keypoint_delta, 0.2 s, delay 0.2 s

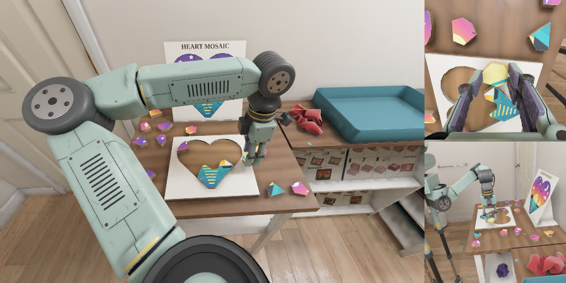R 114 388 323, 0 100 1, 14 1 -99, 43. Base. Head -5 46. Camera 1317, 0 72 70, 100 0 0

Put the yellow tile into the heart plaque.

R425500505463501473535501523 B500500500 E499500
